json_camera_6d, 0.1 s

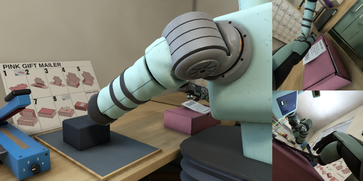R 251 40 1022, -57 58 -58, -36 -81 -46, 14, tips 13 25 105, 17 53 105, 3 52 105. L 221 70 881, 8 93 35, -62 32 -72, 26, tips 49 -86 63, 23 -120 82, 3 -129 86. Base. Camera 1118, 1 -98 -17
{"right": {"position": [0.251, 0.040, 1.022], "rotation": [0.741, 0.050, -0.669, -0.361, -0.812, -0.459], "gripper": 0.014, "thumb": [0.013, 0.025, 0.105], "index": [0.017, 0.053, 0.105], "middle": [0.003, 0.052, 0.105]}, "left": {"position": [0.221, 0.070, 0.881], "rotation": [0.782, 0.158, -0.603, -0.618, 0.323, -0.717], "gripper": 0.026, "thumb": [0.049, -0.086, 0.063], "index": [0.023, -0.120, 0.082], "middle": [0.003, -0.129, 0.086]}, "base": [0.000, 0.000, 0.000]}

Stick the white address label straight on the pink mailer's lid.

{"right": {"position": [0.250, 0.040, 1.022], "rotation": [0.732, 0.050, -0.679, -0.365, -0.813, -0.454], "gripper": 0.014, "thumb": [0.013, 0.026, 0.105], "index": [0.017, 0.053, 0.105], "middle": [0.003, 0.052, 0.105]}, "left": {"position": [0.222, 0.070, 0.883], "rotation": [0.783, 0.238, -0.575, -0.622, 0.253, -0.741], "gripper": 0.024, "thumb": [0.047, -0.086, 0.064], "index": [0.023, -0.121, 0.081], "middle": [0.003, -0.128, 0.087]}, "base": [0.000, 0.000, 0.000]}
